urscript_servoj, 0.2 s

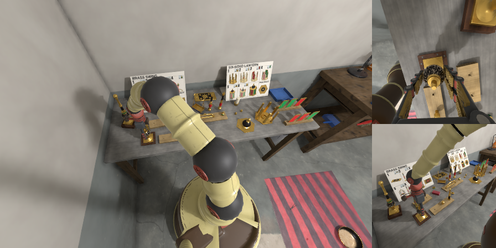R joints -13 23 38 77 0 41 131, 631 136 81, 0 0 -100, 89 -46 0, 55. Torso joints 255. Camera 42 156 916, 50 -30 -81, -50 -86 0
servoj([-0.2232, 0.4039, 0.6636, 1.3474, -0.0060, 0.7195, 2.2810])
rq_move(149)
set_torso([0.255])

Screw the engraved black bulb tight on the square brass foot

servoj([-0.2261, 0.3980, 0.6674, 1.3547, -0.0118, 0.7055, 2.7509])
rq_move(120)
